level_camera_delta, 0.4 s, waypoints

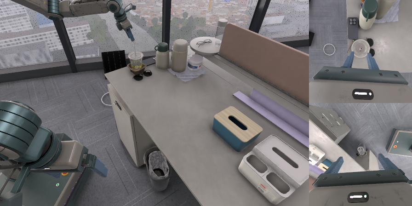R -182 420 206, 18 97 16, -98 17 7, 110. L -150 504 1099, 29 94 15, 45 0 -89, 40. Camera 1503, -1 69 72, 100 1 0

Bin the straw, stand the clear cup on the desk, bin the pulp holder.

R500500500500500500500 L521563508
